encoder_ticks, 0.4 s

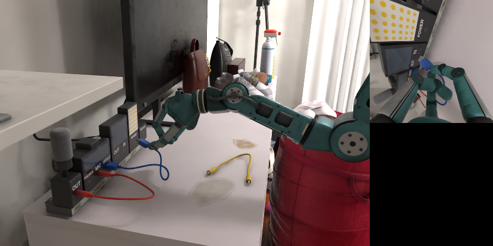R joints 43 11 98 -154 31 -10, 533 -327 70, 65 -18 -74, -56 55 -62, 13, tips 0 29 105, 6 4 149, -7 4 149. Torso joints 617. Base. Camera 688 456 405, -28 -90 -33, -96 30 0
2539,2178,3160,295,2406,1939,13,0,29,105,6,4,149,-7,4,149,617,0,0,2048

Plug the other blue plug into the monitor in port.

2533,2254,3081,246,2486,1982,0,0,29,105,-1,-1,143,-2,1,146,617,0,0,2048
